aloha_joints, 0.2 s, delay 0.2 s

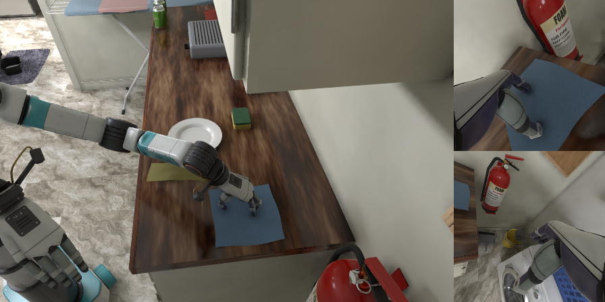R joints 109 11 -91 102 -111 89 -89, 492 99 232, 0 0 -100, 100 0 0, 93, tips 15 -10 122, 21 103 119, 4 105 123, -13 105 119, -28 101 98. L joints 40 42 -12 73 25 -74 27, 620 499 14, -1 2 -100, -87 -50 0, 72, tips 13 -5 122, 23 -93 122, 7 -92 123, -9 -31 78, -18 -32 70. Torso joints 440. Camera 897 81 785, -42 55 -72, 79 61 0
[0.693, 0.728, -0.209, 1.268, 0.433, -1.284, 0.465, 0.77, 0.013, -0.005, 0.122, 0.023, -0.093, 0.122, 0.007, -0.092, 0.123, -0.009, -0.031, 0.078, -0.018, -0.032, 0.070, 1.896, 0.195, -1.587, 1.782, -1.936, 1.562, -1.550, 1.00, 0.015, -0.010, 0.122, 0.021, 0.103, 0.119, 0.004, 0.105, 0.123, -0.013, 0.105, 0.119, -0.028, 0.101, 0.098, 0.440]

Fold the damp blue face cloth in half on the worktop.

[0.471, 0.759, -0.165, 1.626, 0.443, -1.404, 0.588, 0.83, 0.019, 0.000, 0.123, 0.023, -0.093, 0.122, 0.006, -0.091, 0.123, -0.009, -0.032, 0.077, -0.018, -0.033, 0.071, 1.896, 0.194, -1.588, 1.779, -1.936, 1.561, -1.552, 1.00, 0.015, -0.010, 0.122, 0.021, 0.103, 0.119, 0.004, 0.105, 0.123, -0.013, 0.105, 0.119, -0.028, 0.101, 0.098, 0.440]
